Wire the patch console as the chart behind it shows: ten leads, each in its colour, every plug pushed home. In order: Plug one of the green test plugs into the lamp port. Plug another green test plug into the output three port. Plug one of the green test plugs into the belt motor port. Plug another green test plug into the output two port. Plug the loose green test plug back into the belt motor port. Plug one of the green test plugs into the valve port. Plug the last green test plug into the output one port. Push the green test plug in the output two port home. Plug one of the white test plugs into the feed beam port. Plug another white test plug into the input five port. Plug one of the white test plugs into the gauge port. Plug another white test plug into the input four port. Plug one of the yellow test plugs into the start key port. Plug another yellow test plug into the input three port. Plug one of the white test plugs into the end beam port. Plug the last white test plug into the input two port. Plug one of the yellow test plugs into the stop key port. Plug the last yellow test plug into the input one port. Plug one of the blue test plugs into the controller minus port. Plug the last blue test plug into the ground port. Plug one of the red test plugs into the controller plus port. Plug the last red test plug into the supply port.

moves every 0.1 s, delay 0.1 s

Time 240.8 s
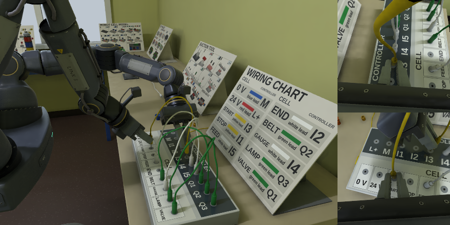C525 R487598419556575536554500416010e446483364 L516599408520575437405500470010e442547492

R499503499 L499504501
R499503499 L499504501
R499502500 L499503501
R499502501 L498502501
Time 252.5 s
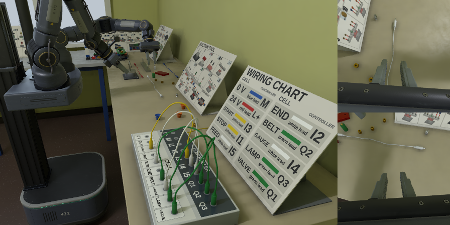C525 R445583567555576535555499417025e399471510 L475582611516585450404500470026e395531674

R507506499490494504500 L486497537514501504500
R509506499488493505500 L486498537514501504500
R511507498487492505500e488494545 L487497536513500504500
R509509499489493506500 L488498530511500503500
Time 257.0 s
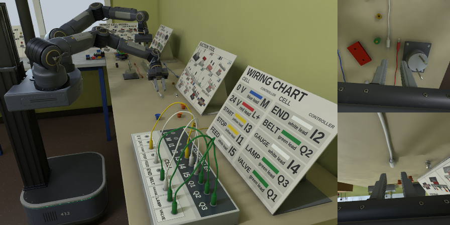C525 R491609563521564426596500527028e407542590 L459579653500600500404500473026e384513675

R499510499
R499507499
R500504500
R500502499
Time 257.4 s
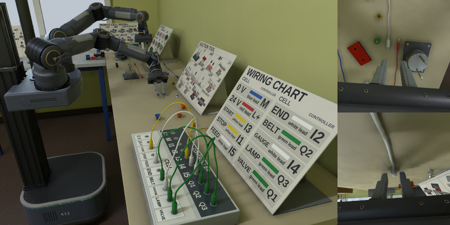C525 R490614563521565426596500527023e408544590 L459579653500600500404500473026e384513675

hold
R499500499
hold
hold
R499499499500500500476
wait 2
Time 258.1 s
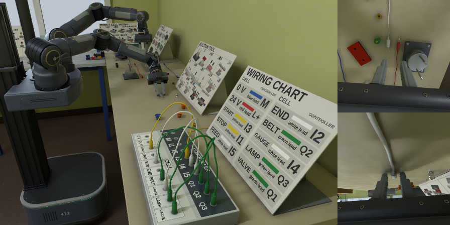C525 R490615563521565426596500527023e408545590 L459579653500600500404500473026e384513675

hold
hold
hold
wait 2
R500497499
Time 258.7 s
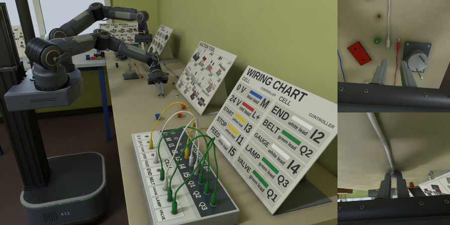C525 R490614563521565426596500527011e408545590 L459579653500600500404500473026e384513675

R500495499
R499490499501500500500
R498487498502500500500
R498487499505501501500e498488500
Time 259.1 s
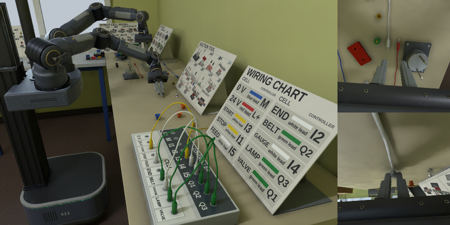C525 R490611563521566427596500527011e408542590 L459579653500600500404500473026e384513675

R499489500509501501500 Le501503502
R499492502513501502500
R498496502515502502500
R497497502516502503500
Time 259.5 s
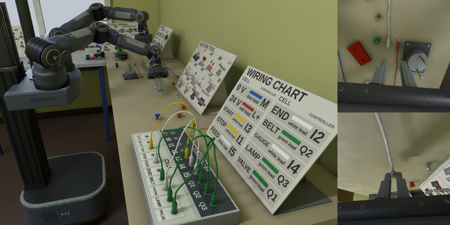C525 R490608564517577439597498525011e408533588 L459579653500600500404500473026e384514676

R497498502517502503500
R498498503517502503500 L500500498501500500500
R499497503517502503500 L500502498503500500500
R499497503517502502500 L501506497506500501500
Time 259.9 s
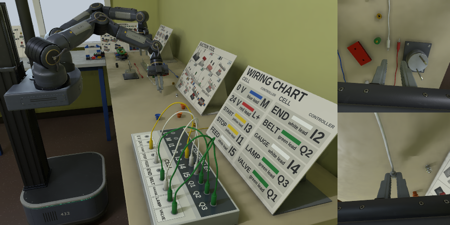C525 R489607565512590458598497522011e411521583 L459580653500600502404500473026e385514675

R498496504517502502500 L502508496509500502500
R498496504518502503500 L503510496511500503500
R498496503518501503500 L503511496512500504500
R498496503517501503500e512481477 L503512496513500504500
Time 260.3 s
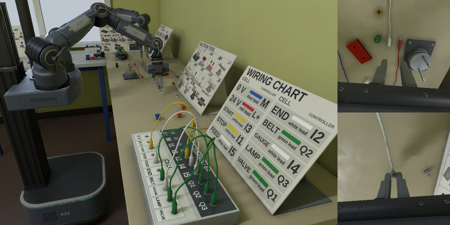C525 R489606567508598482598496518011e415510574 L460584652495599516404500473026e391514670

R499495504517502503500 L503512495513500503500
R499495503517502503500 L503511495513500503500
R499494503517502503500 L503512495513500503500
R498494503517502503500e512488473 L503511495514499503500
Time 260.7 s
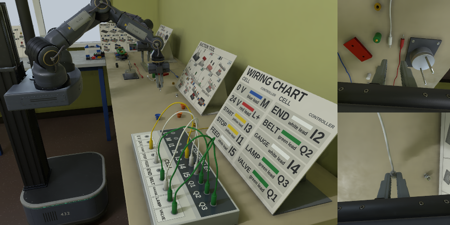C525 R489605569504600502599496516011e419505566 L462589651491594532404500473026e397515665

R498494503518502503500 L503511496514499504500
R498494503518502503500 L503511495513500504500
R499493504517502502500 L504511495513500503500
R498493504517502502500 L503511495513500503500
